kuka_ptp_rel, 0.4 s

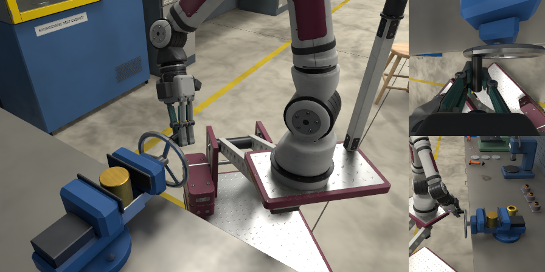R joints 129 8 17 129 29 62 -80, 293 -322 1000, 51 4 -86, -64 -64 -42, 17. Torso joints 355. Camera 959 -384 1491, -80 14 -59, 17 98 0

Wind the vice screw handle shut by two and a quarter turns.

PTP_REL {A1 1.91, A2 12.04, A3 -0.37, A4 -11.13, A5 -4.50, A6 -0.33, A7 0.08}
GRIP(0.5)
